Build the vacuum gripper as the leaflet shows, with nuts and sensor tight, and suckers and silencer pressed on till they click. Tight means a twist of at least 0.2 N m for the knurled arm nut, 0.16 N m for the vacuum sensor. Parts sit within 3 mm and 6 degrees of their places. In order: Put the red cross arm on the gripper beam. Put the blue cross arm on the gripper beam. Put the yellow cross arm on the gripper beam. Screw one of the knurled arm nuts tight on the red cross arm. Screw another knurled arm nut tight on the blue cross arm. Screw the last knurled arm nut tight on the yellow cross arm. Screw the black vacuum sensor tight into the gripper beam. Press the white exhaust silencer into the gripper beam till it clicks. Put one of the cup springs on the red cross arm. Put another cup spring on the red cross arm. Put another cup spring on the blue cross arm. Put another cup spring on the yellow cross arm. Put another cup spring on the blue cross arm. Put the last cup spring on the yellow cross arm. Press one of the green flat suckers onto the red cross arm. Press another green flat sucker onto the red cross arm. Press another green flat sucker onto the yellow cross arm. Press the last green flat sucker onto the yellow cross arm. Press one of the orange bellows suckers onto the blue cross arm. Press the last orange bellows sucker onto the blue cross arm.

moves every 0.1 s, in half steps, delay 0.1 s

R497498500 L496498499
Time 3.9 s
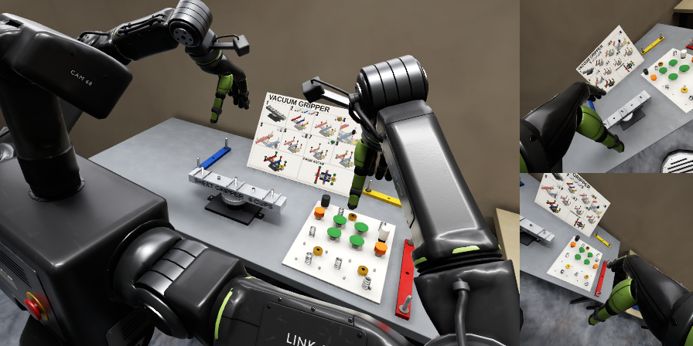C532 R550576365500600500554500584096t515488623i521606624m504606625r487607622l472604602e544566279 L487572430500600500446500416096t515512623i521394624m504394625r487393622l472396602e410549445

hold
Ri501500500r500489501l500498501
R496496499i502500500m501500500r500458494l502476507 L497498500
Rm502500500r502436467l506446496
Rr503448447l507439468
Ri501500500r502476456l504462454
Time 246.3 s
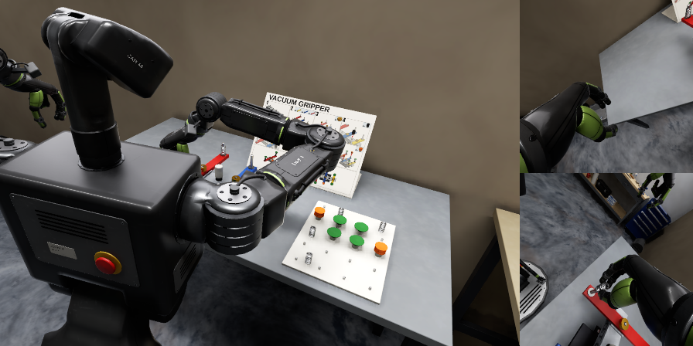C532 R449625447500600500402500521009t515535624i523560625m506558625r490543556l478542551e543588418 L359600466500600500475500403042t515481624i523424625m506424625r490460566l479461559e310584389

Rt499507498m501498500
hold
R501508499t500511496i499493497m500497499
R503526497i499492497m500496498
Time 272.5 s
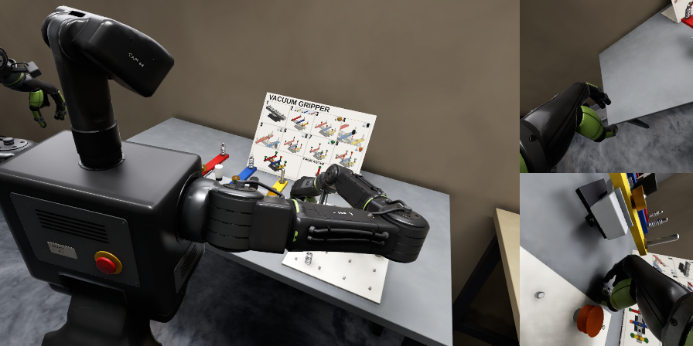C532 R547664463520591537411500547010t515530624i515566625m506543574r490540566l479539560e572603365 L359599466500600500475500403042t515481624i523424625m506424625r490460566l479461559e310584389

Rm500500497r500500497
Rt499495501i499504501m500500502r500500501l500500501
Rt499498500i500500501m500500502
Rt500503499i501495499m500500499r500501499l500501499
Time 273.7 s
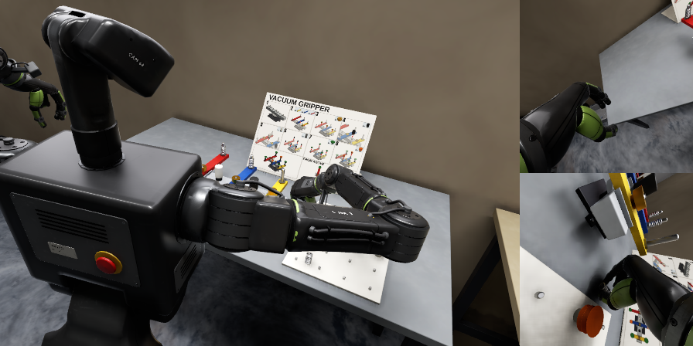C532 R547664463520591537411500547003t516534623i516561625m506543571r490540563l479539556e572603365 L359599466500600500475500403042t515481624i523424625m506424625r490460566l479461559e310584389

Rm500500497l500501498
Ri501492498m500500497r500500497l500500498
R501486499
R501460499t501508498m500500497r500501497l500501498
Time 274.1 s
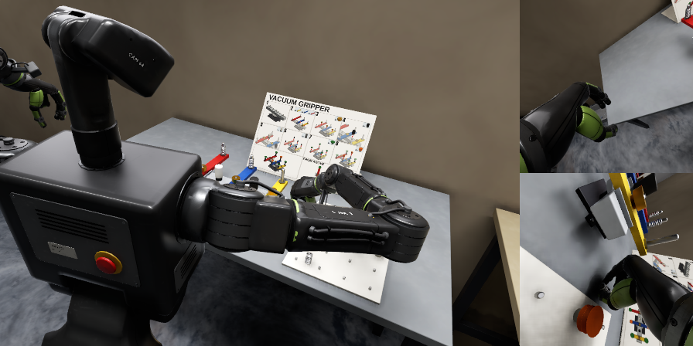C532 R547663463520591537411500546003t515534624i516561625m506544567r491540559l479540553e573603365 L359599466500600500475500403042t515481624i523424625m506424625r490460566l479461559e310584389

R500434500499502501500
R497418500494504505500m500500497l500501498e504472502
R496420501489508512500m500501498r499501499e502474509
R497434503483512520500e501480513
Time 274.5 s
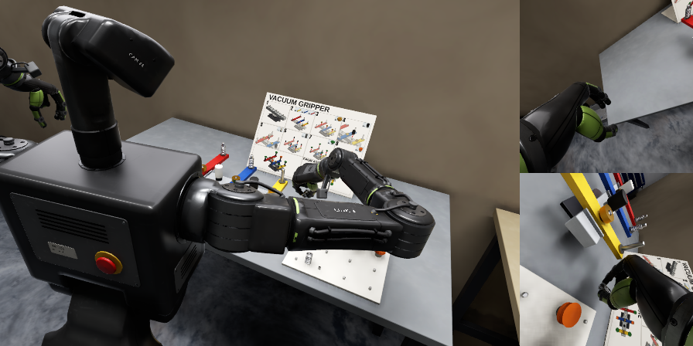C532 R547648463517593533413498550004t516534624i516561625m506544564r490541557l479541551e573598365 L359599466500600500475500403042t515481624i523424625m506424625r490460566l479461559e310584389

R497450503480516526500e498492518
R497454503479518527500t500508498m500501499r500501499l500501500e498492518
R497454503479520527500
R497452503479520527500
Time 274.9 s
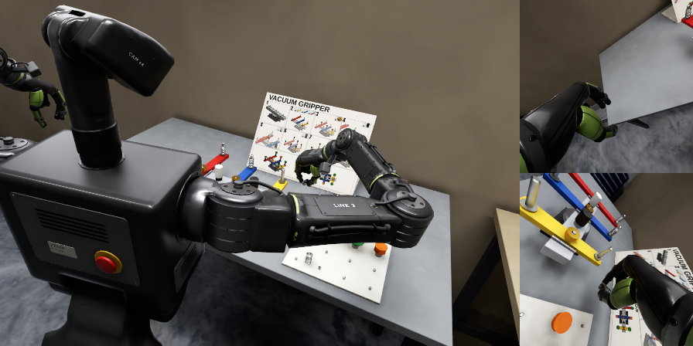C532 R545638463501599517422490561004t515534624i516561625m506545563r490542556l478542551e573596369 L359599466500600500475500403042t515481624i523424625m506424625r490460566l479461559e310584389

R497452503480518526500
R496454501480518526500
R496454501479518527500
R497454500479518527500
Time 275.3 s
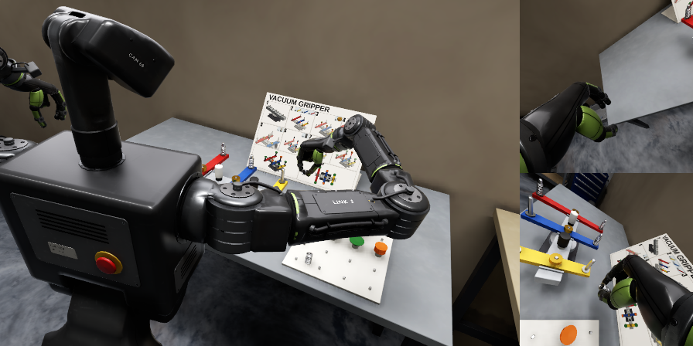C532 R544628463482598503434486573004t515534624i516561625m506545562r490542556l478542551e572594373 L359599466500600500475500403042t515481624i523424625m506424625r490460566l479461559e310584389

R496456501479518527500
R493460501480518526500
R490468501480518526500
R490472501479518527500
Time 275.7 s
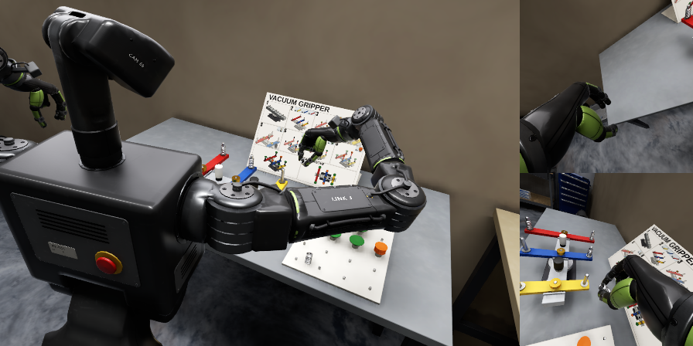C532 R542619464462592492447486584004t515534624i516561625m506545562r490542556l478542551e572593376 L359599466500600500475500403042t515481624i523424625m506424625r490460566l479461559e310584389

R490476501479518527500
R489482499480518526500
R486488499480518526500
R486492499479518527500
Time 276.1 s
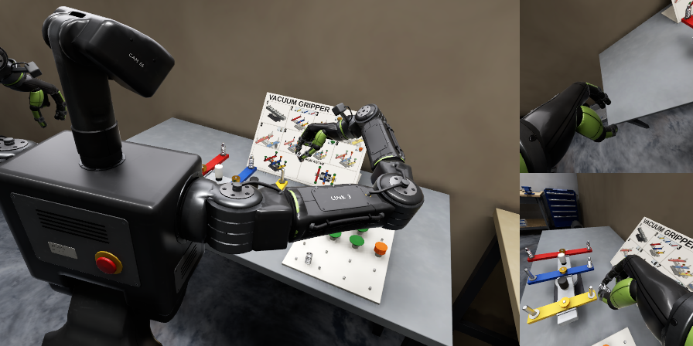C532 R538615464443581485462490592004t515534624i516561625m506545562r490542556l478542551e571593377 L359599466500600500475500403042t515481624i523424625m506424625r490460566l479461559e310584389

R486496499479518527500e502498496
R483498499479518527500e502500490
R482498498480518526500
R482502498480518526500
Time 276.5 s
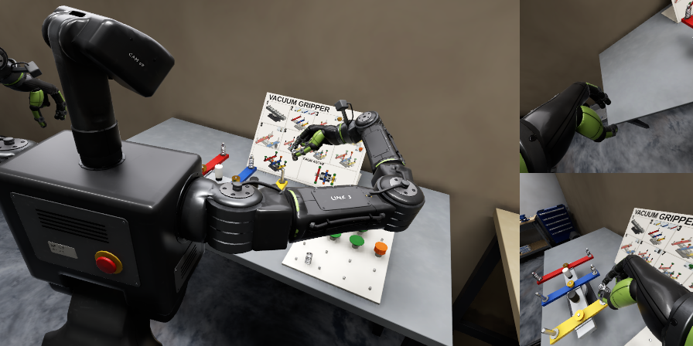C532 R534614464426565482476499597004t515534624i516561625m506545562r490542556l478542551e572594375 L359599466500600500475500403042t515481624i523424625m506424625r490460566l479461559e310584388

R482502498479518527500
R482504498479518527500
R486506499483518523500
R489510497486514518500t502508498r500501500
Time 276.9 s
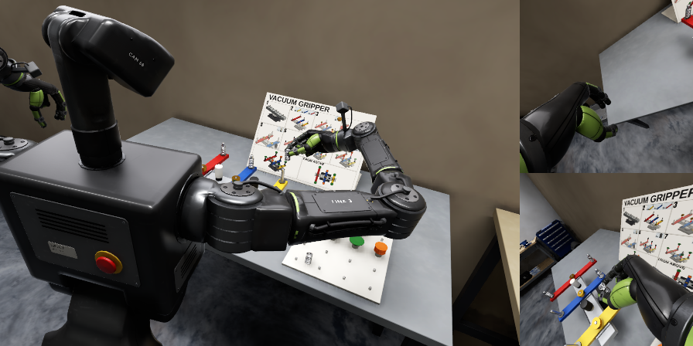C532 R530615464413546485488510599004t515534624i516561625m506545562r490542556l478542551e572596372 L359599466500600500475500403042t515481624i523424625m506424625r490460566l479461559e310584388

R492516497491508511500
R494526497
R497524500
hold
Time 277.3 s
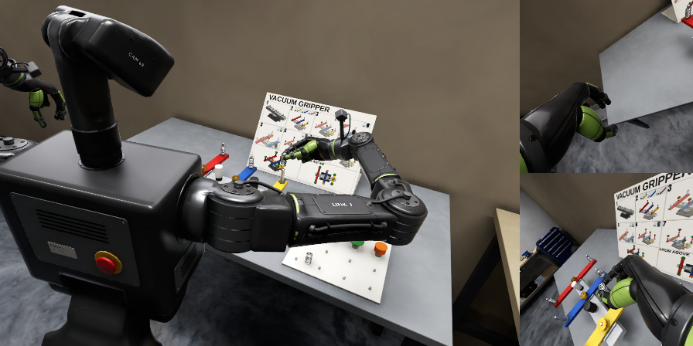C532 R529619464410541486491514599004t516534624i516561625m506545562r490543556l478542551e572598371 L359599466500600500475500403042t515481624i523424625m506424625r490460566l479461559e310584388

hold
R500498497
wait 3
R501498499
hold
R500498497
R500498497
